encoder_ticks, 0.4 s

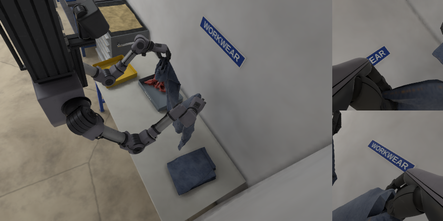R joints 35 15 97 47 -66 -23, 688 -247 1420, 48 30 -82, 70 43 57, 0, tips 23 61 116, 24 82 129, 5 47 126, -13 68 122, -33 69 110. L joints 40 -5 98 28 -73 -23, 693 127 1459, 48 -31 -82, -69 45 -57, 2, tips 14 -32 124, 21 -50 125, 5 -50 127, -11 -45 121, -28 -48 109. Torso joints 793. Base. Camera 18 -748 2415, 39 43 -81, 86 -48 16
2446,2219,3153,2584,1300,1783,0,23,61,116,24,82,129,5,47,126,-13,68,122,-33,69,110,2506,1993,3165,2371,1213,1784,2,14,-32,124,21,-50,125,5,-50,127,-11,-45,121,-28,-48,109,793,0,0,2048

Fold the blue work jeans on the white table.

2451,2218,3149,2583,1300,1783,0,20,71,109,24,80,129,5,36,119,-13,68,122,-32,69,110,2509,1993,3162,2370,1215,1784,0,19,-71,106,19,-28,115,5,-36,119,-11,-42,119,-28,-49,109,793,10,0,2048
